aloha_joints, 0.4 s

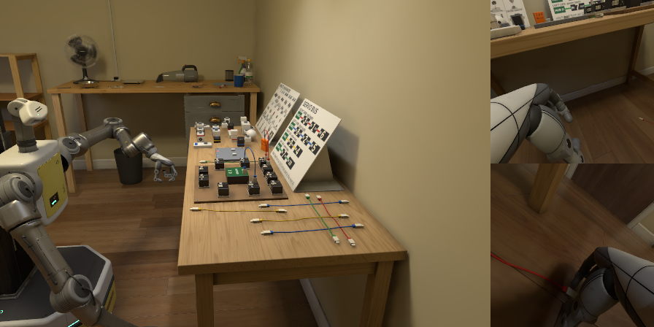R joints 28 25 -72 38 23 -61 139, 524 -444 6, 0 1 -100, 2 -100 -1, 13, tips 16 30 122, 18 72 124, 7 47 80, -11 44 71. L joints 51 85 -54 142 53 -53 90, 538 216 610, 0 -42 -91, -100 0 0, 16, tips 16 -28 122, 18 -74 123, 7 -47 80, -11 -43 71. Torso joints 279. Base. Camera 728 -1366 1285, 12 93 -35, 99 -12 1
[0.885, 1.490, -0.938, 2.479, 0.932, -0.924, 1.572, 0.16, 0.016, -0.028, 0.122, 0.018, -0.074, 0.123, 0.007, -0.047, 0.080, -0.011, -0.043, 0.071, 0.483, 0.433, -1.260, 0.658, 0.397, -1.059, 2.435, 0.12, 0.016, 0.030, 0.122, 0.018, 0.072, 0.124, 0.007, 0.047, 0.080, -0.011, 0.044, 0.071, 0.279, 0.000, 0.000, 0.000]

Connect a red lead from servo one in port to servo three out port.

[0.885, 1.489, -0.939, 2.478, 0.932, -0.924, 1.572, 0.16, 0.016, -0.028, 0.122, 0.018, -0.074, 0.123, 0.006, -0.047, 0.080, -0.011, -0.043, 0.071, 0.487, 0.413, -1.267, 0.616, 0.402, -1.037, 2.431, 0.12, 0.017, 0.030, 0.122, 0.018, 0.072, 0.124, 0.007, 0.047, 0.080, -0.011, 0.044, 0.071, 0.279, 0.000, 0.000, 0.000]
